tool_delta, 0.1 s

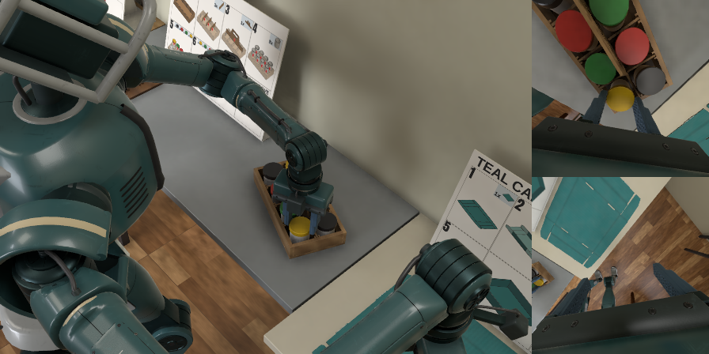R 201 781 399, 0 100 0, 8 0 -100, 110. L 80 1055 865, 0 100 1, 90 0 -43, 46. Base. Camera 1124, 1 73 69, 100 -1 0

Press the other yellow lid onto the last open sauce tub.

L500500502500500500492 B500500500
